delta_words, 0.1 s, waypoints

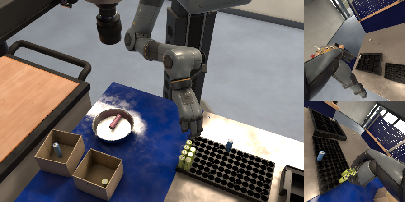R 129 711 573, 3 99 -12, 25 -12 -96, 24, tips 17 26 124, 25 67 125, 6 67 125, -13 40 66. L 446 362 581, 0 100 0, -35 0 94, 96, tips 17 13 122, 29 -106 123, 6 -107 125, -18 -107 121. Camera 841, 1 71 70, 100 -1 0

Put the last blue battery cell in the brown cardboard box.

R right 52 down 1 away 2 ccw 1 open 1t500499500i500500500m500500500r500500500 L down 1 near 1
